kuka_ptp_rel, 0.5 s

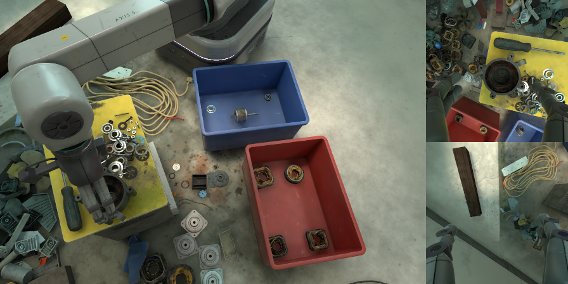R joints 81 58 -48 103 73 -103 -54, 691 -394 675, 0 0 -100, 0 100 0, 126, tips 0 -75 146, 12 74 147, -12 74 147. L joints 82 26 -52 57 48 -77 88, 862 345 512, 20 2 -98, -38 -92 -10, 114, tips 0 66 145, 12 -65 146, -12 -65 146. Torso joints 29. Camera 850 593 1037, -36 -21 -91, -59 81 4

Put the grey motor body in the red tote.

L: PTP_REL {A1 2.24, A2 0.56, A3 -3.92, A4 -1.42, A5 4.68, A6 0.24, A7 -18.76}
L: GRIP(114.6)
